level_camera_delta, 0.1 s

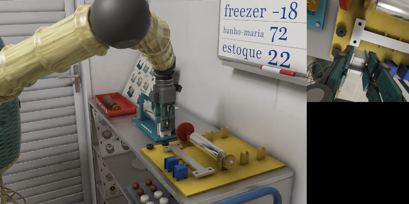R 34 415 1040, 0 100 -1, 42 -1 -91, 28. Base. Camera 546, -1 30 95, 100 2 0

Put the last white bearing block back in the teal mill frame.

R504471542500500500490 B500500500
